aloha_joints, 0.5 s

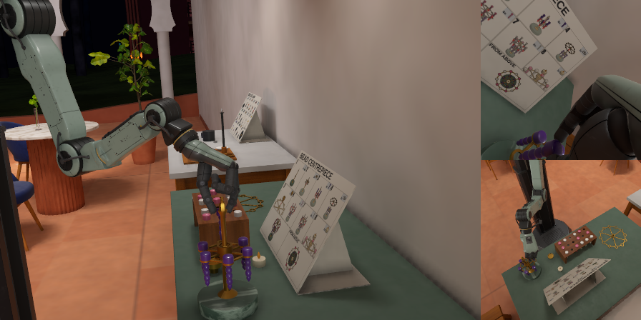R joints 41 14 105 6 -77 -35, 534 -376 230, -4 -31 -95, 98 -20 3, 8, tips 19 37 148, 21 75 150, 8 53 81, -13 50 72. Torso joints 730. Camera 400 -1418 594, 17 96 -23, 98 -19 -5
[0.723, 0.240, 1.835, 0.098, -1.346, -0.611, 0.07, 0.019, 0.037, 0.148, 0.021, 0.075, 0.150, 0.008, 0.053, 0.081, -0.013, 0.050, 0.072, 0.730]

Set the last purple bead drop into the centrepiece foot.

[0.724, 0.208, 1.765, 0.102, -1.246, -0.623, 0.00, 0.019, 0.040, 0.148, 0.022, 0.071, 0.149, 0.008, 0.053, 0.081, -0.013, 0.050, 0.072, 0.730]
